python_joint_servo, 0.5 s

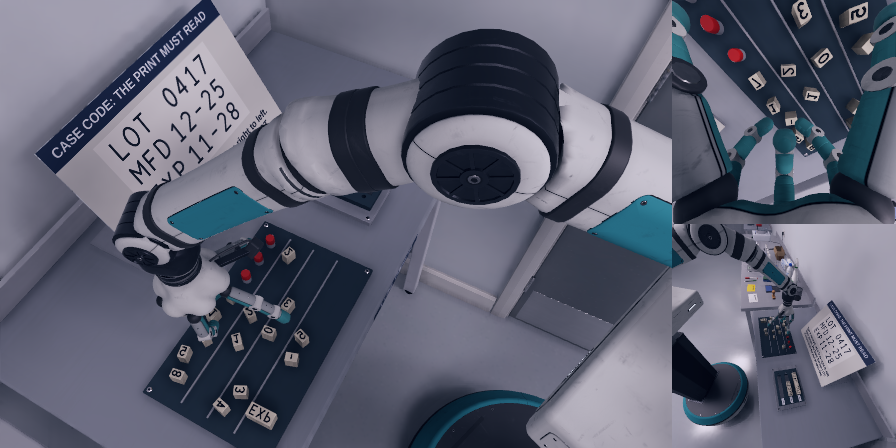R joints -36 62 71 -5 51 -72, 584 361 69, -2 -9 -100, -35 93 -8, 92, tips 0 -119 127, 112 -36 129, 13 18 146, 13 -17 94, -21 -7 147. Torso joints 855. Base. Camera 194 454 849, 41 -37 -83, -66 -75 0
arm.servo_j([-0.626, 1.078, 1.244, -0.079, 0.893, -1.249])
arm.gripper.move(0.092)
arm.move_thumb(0.000, -0.119, 0.127)
arm.move_index(0.112, -0.036, 0.129)
arm.move_middle(0.013, 0.018, 0.146)
arm.move_ring(0.013, -0.017, 0.094)
arm.move_little(-0.021, -0.007, 0.147)
torso.move(0.855)
base.move(0.000, 0.000, 0.000)

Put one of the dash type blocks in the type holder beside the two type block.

arm.servo_j([-0.661, 1.130, 1.185, -0.079, 0.886, -1.373])
arm.move_index(0.112, -0.037, 0.129)
arm.move_little(-0.020, -0.008, 0.147)
